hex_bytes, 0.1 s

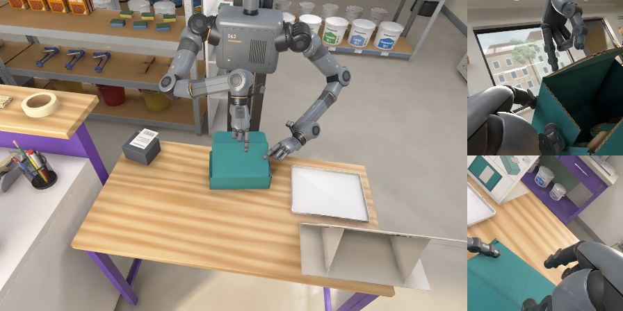R 59 753 801, -1 99 14, 4 14 -99, 23, tips 31 36 121, 29 109 122, 6 41 91, -12 34 76. L 187 868 787, -62 71 -35, 40 66 63, 4, tips 35 -56 109, 30 -112 120, 6 -41 64, -13 -37 59. Base. Camera 1752, 3 73 68, 100 -3 0

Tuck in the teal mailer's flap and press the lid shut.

80080080080080080000C7D87B67F480080080080089680D7E492B82A800800800800800800F7F800800800800800800800800800800800800800800800
